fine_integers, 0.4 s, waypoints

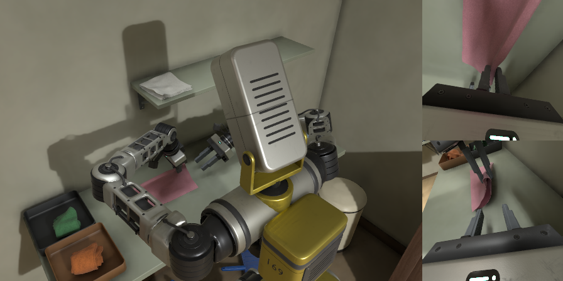R 489 -152 49, 17 87 -47, 98 -19 0, 42. L 506 -53 71, 14 -26 -95, 99 -1 15, 12. Base. Camera -303 468 917, 61 -52 -60, -65 -76 0
48926,-15213,4883,-17334,-14259,-10450,4176,50610,-5285,7145,20400,19884,-1207,1183,0,0,0

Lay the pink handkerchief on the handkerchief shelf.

48850,-15090,4942,-17355,-14028,-10331,4176,50494,-5205,7291,20386,19842,-1190,620,0,1,0
